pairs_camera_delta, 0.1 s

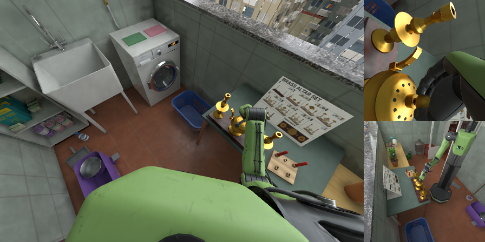R 387 -17 736, 49 44 75, -12 -82 56, 22, tips 14 27 124, 24 61 125, 6 65 125, -10 43 56. Base. Camera 888, 0 -48 -88

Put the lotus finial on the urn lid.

position x=+0 y=+1 z=-1 rotation rx=+0.0 ry=+0.2 rz=+0.0 grip=+11 thumb thumb_x=+1 thumb_y=-7 thumb_z=+0 index index_x=+0 index_y=+10 index_z=+0 middle middle_x=+0 middle_y=+7 middle_z=+0 ring ring_x=+0 ring_y=-1 ring_z=+2 | base forward=+0 left=+0 turn_left=+0.0
